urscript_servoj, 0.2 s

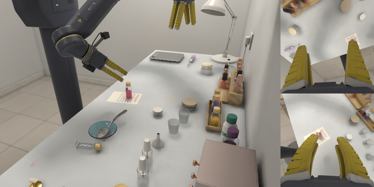R joints 96 -18 133 127 74 127 -37, 478 -236 162, 39 62 -68, 84 -54 -1, 56. L joints 87 11 -79 70 125 -123 78, 690 22 306, 0 0 -100, -37 -93 0, 110. Camera 830 -943 481, -30 83 -47, 94 33 -3
servoj([1.6692, -0.3176, 2.3233, 2.2122, 1.2950, 2.2131, -0.6491]) # right
rq_move(126) # right
servoj([1.5121, 0.1949, -1.3729, 1.2161, 2.1898, -2.1386, 1.3645]) # left
rq_move(0) # left

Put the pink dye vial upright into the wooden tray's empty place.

servoj([1.6425, -0.2794, 2.4393, 2.1018, 1.2087, 2.2155, -0.7917]) # right
rq_move(128) # right
